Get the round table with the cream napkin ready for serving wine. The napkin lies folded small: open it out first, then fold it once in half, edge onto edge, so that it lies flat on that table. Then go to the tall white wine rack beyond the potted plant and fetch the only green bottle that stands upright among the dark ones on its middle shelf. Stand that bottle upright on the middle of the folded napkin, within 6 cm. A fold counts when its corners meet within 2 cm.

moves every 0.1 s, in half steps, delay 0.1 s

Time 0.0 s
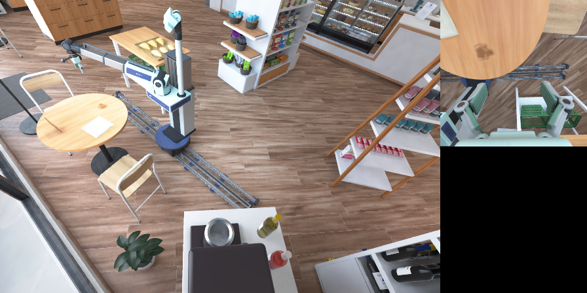C551 R211777666500600500424500565096e235727664

hold
R508510480
R523528450500496500500
R537546418500494500500
R545556401500494500500
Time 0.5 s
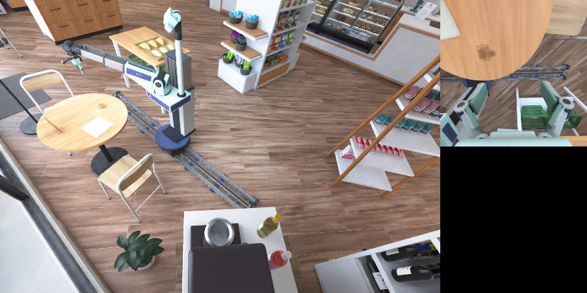C551 R213779661500600500423500564096e236729662

R549560393500494500500
R551560391500494500500
R551562389500492500500
R551562389498492500500
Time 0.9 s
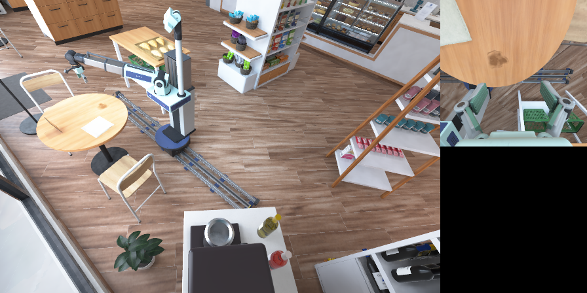C551 R221790643500600501421500561096e244737646

R551562389498492500500
R551562389498492500500
R551562389
R551560389500494500500
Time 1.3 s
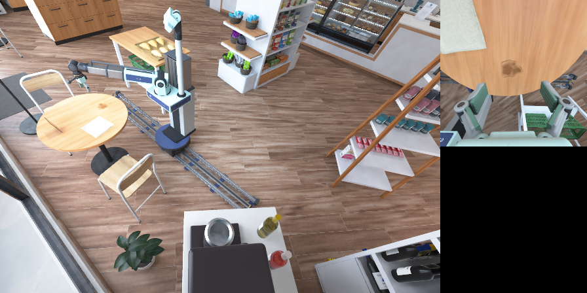C551 R230800624500600500418500557096e253747630

R551562391500494500500
R551560391500492500500
R551562391498492500500
R551560389498492500500
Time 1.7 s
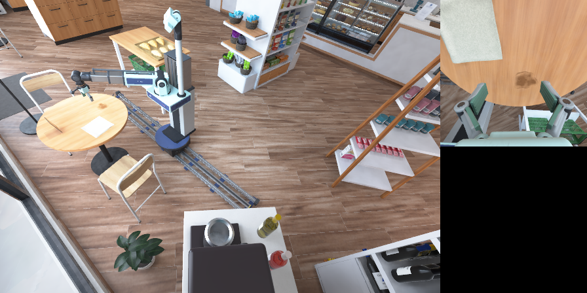C551 R239812602500600501415499553096e263758610

R549560395498492500500
R543554402
R533540428500496500500
R518522458
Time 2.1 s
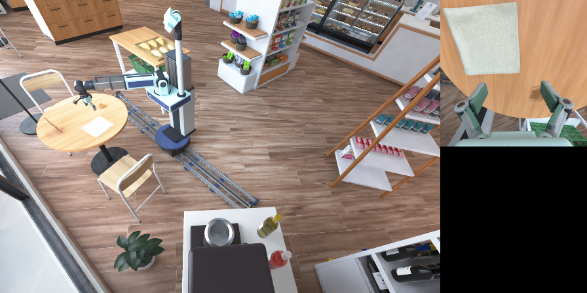C551 R247822585500600500414499550096e270766596

hold
hold
hold
R488534488498500500460
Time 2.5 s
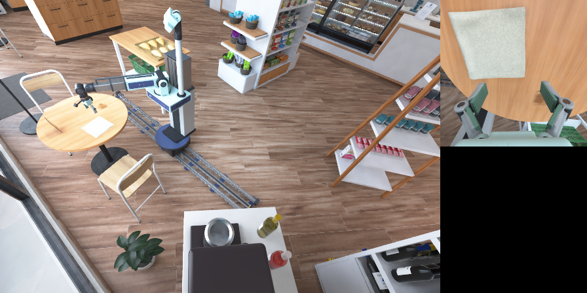C551 R248823583500600500413499550096e271767594

R474568478500500500460
R464600466500498500460
R460608464500498500466
R468604470
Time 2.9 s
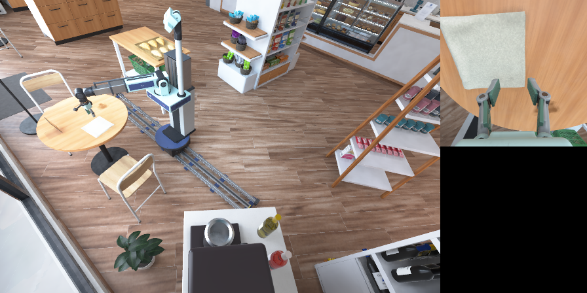C551 R243837579500600500413500549046e266779590

R476592478500500502500
R486574488
R494556496
R498534500
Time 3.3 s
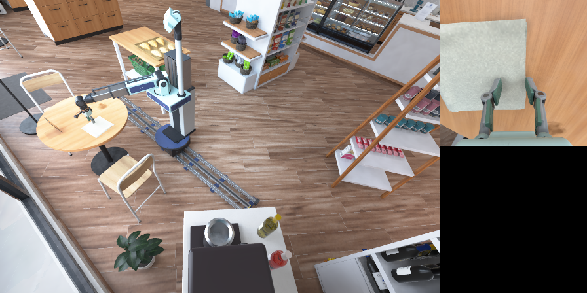C551 R240851576499600500413499549046e262791587

R500516500
hold
hold
R488504524500502500500
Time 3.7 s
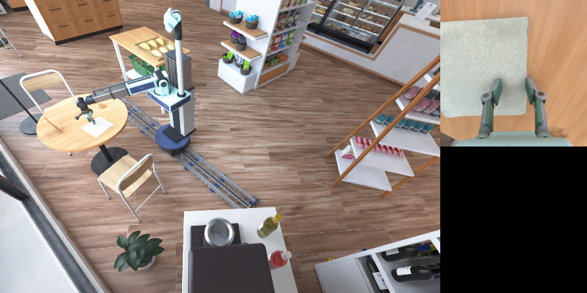C551 R240852576499600500413499549046e262792587

R475502550502504500500
R461502580502506500500
R455502595502506502500
R451502605500506502500
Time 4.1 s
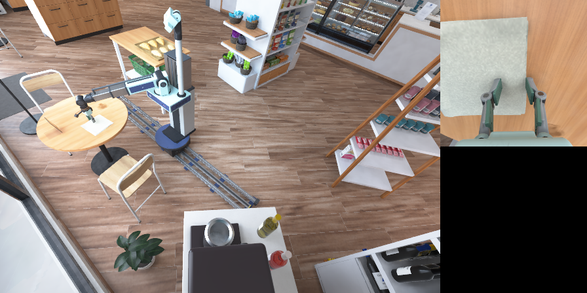C551 R236852584500600500414500551047e259792592

R449502607500508502500
R447502609500508500500
R447502609502508500500
R447502609502508500500
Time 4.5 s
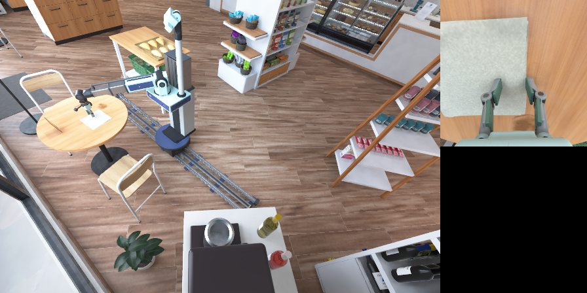C551 R226852605500600500417500556047e250792612

R447502609502508502500
R447502609502508502500
R447502609502508502500
R447502609502508500500
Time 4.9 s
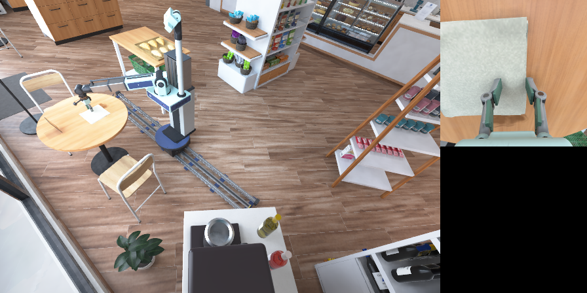C551 R217852623499600500420500560047e242792627

R447502609502508500500
R449502607
R453502601502506502500
R459502588502506502500
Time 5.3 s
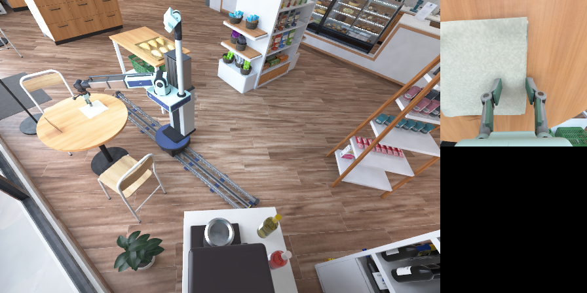C551 R210852638500600500422500562047e236792639

R465502572502506502500
R477502546
hold
hold
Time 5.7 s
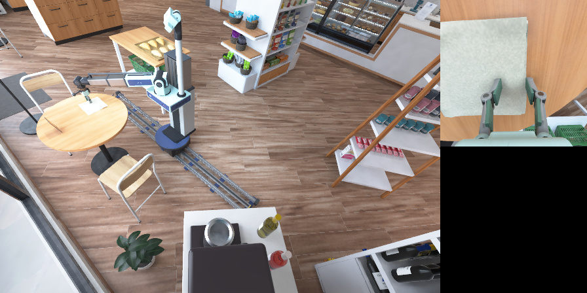C551 R205852649499600500424499565047e230793649

R498502504
hold
R498502502500500500500
hold
hold
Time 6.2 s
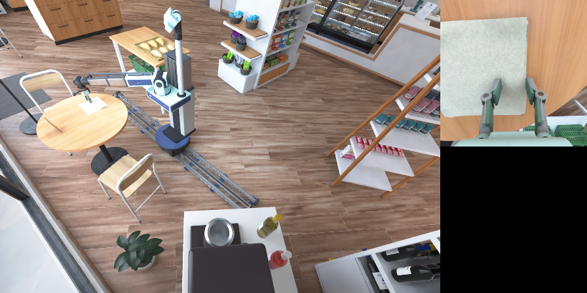C551 R204852650500600500424499565047e230793650

R502500498502500500490
R506500496502500502490
R508500494502500502490
R508500494500500502490
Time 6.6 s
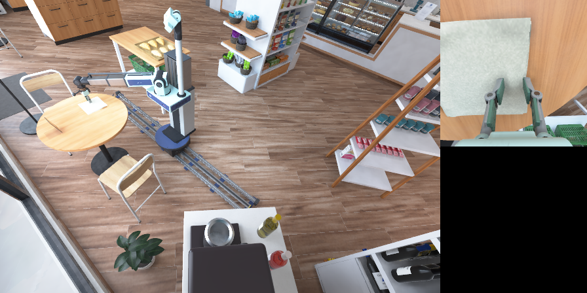C551 R205852649499600501424499565036e231792649

R506500496500500500490
hold
hold
R504502496502500500493
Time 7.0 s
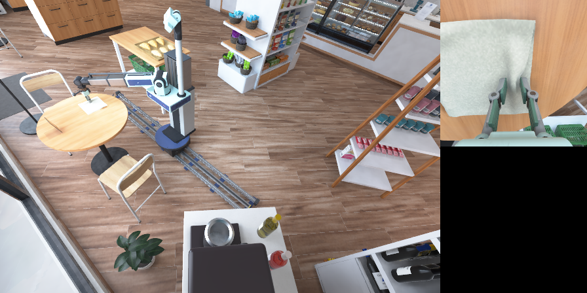C551 R206852649499600501424499565026e231792649

R508502494502500502490
R508502492502500502492
R510502492500500502492
R508502492500500500495
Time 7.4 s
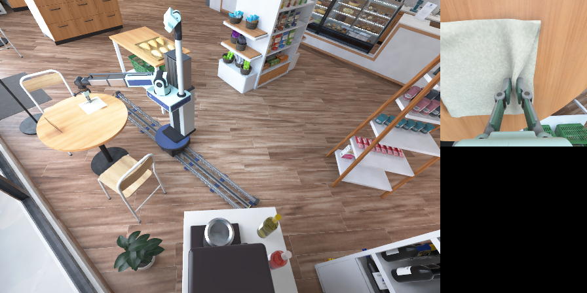C551 R207852648498600501424498565007e233792648

R508502492
R506502494
hold
hold
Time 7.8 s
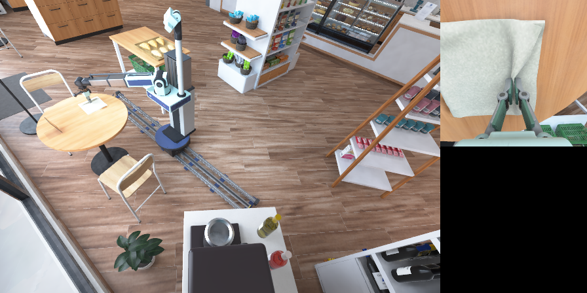C551 R208852647498600501424498565003e234792647

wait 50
R502486498
R508458494498500498500
R514430488496500496500
R522410482
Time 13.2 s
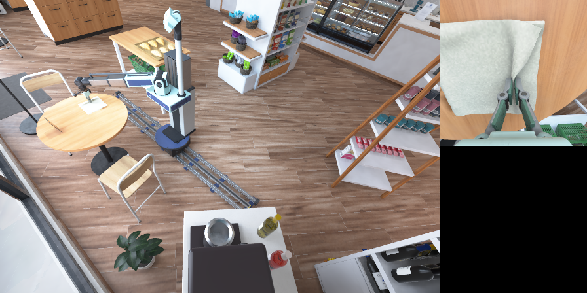C551 R209850646499600501424498565003e234790647

R522422482
R516452486
R506480494
hold
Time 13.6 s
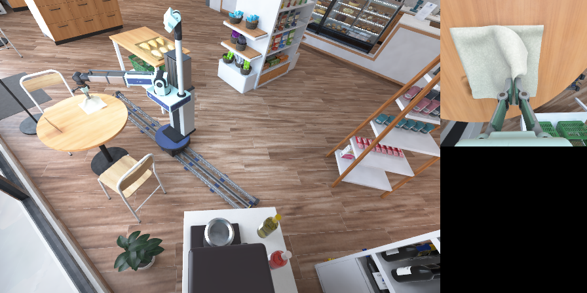C551 R212836643500600500424500565003e237779645

hold
hold
hold
hold
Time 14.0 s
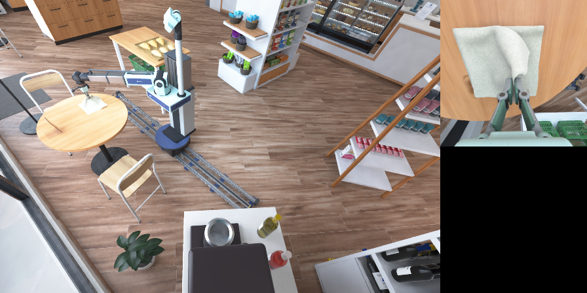C551 R212836643500600500424500565003e237779645

hold
hold
hold
hold
R520468482
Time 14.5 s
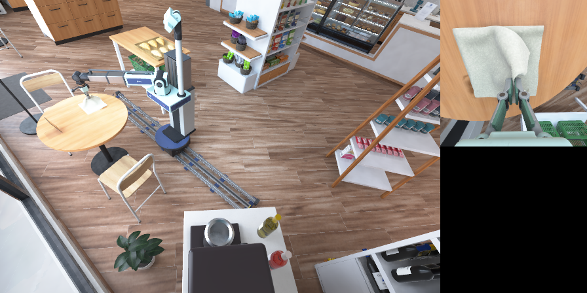C551 R212836643500600500424500565003e237779645

R542438464
R569418445
R581422433
R591436423
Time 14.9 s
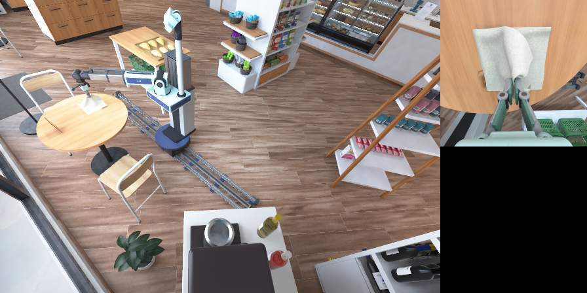C551 R220826637500600500424500565003e243772641

R597452419
R601472415
R603490413
R603508413
